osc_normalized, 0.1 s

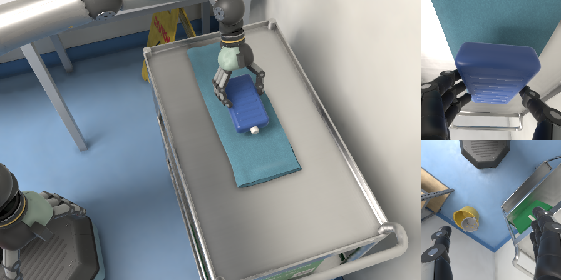R 484 32 1114, 0 0 -100, 0 100 0, 126, tips 0 -75 145, 23 74 147, 0 74 147, -23 74 147. L 602 610 931, 34 -31 -89, 71 71 2, 84, tips 0 55 145, 23 -47 147, 0 -47 147, -23 -39 146. Camera 844 -19 1812, -24 45 -86, 89 46 -1

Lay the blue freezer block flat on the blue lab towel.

[0.000, 0.000, 0.000, 0.000, 0.000, 0.000, -1.00, 0.000, 0.000, 0.000, 0.000, 0.000, 0.000, 0.000, 0.000, 0.000, 0.000, 0.000, 0.000, -0.027, 0.029, -0.051, 0.000, 0.000, 0.000, -0.10, 0.000, 0.000, 0.000, 0.000, 0.000, 0.000, 0.000, 0.000, 0.000, 0.000, 0.000, 0.000]
